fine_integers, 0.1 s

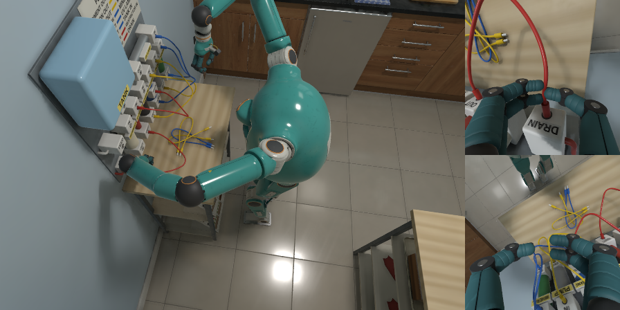R 348 -150 1197, 1 5 -100, 45 89 5, 20, tips 0 -19 130, 12 18 131, -12 18 131. L 545 247 964, 7 -37 -93, 19 92 -35, 0, tips 0 11 130, 12 -6 131, -12 -6 131. Base. Camera 94 749 2109, 7 -48 -88, -99 -15 0
34819,-14991,119727,7287,30525,774,2017,0,-1939,12955,1151,1794,13101,-1151,1784,13093,54510,24690,96370,2572,29713,-5647,0,0,1095,13016,1152,-587,13145,-1151,-567,13143,0,0,0

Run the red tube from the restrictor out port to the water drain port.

33994,-14775,118477,8809,30094,773,2016,0,-1978,12979,1151,1822,13124,-1152,1812,13116,54263,24650,96371,2582,29723,-5642,1614,0,1993,12916,1152,-1897,13045,-1151,-1874,13039,-6,0,1
